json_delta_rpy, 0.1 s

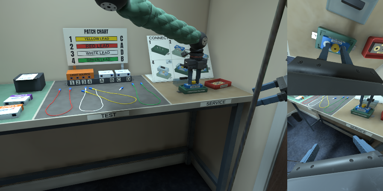R 498 -138 97, 49 71 -51, 84 -53 8, 110. L 827 -22 53, 0 0 -100, 28 -96 0, 35. Base. Camera -96 322 341, 93 -8 -36, -8 -100 1

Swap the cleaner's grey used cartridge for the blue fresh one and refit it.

{"left": {"rotation": {"roll": 0.0, "pitch": 0.0, "yaw": 12.0}}}
